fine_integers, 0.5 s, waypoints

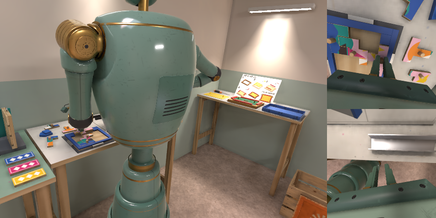R 215 -296 71, 25 7 -97, 26 -97 0, 20. L 412 104 40, 0 0 -100, 100 -4 0, 11. Base. Camera -574 494 516, 65 -69 -32, -71 -70 8
21502,-29571,7114,-30535,-3999,-4032,1973,41176,10375,3982,-22581,-21784,12,1058,0,0,0

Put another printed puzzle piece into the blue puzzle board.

21493,-29580,7111,-30534,-3999,-4034,1973,41169,10350,3580,-22486,-21884,13,0,1,2,0
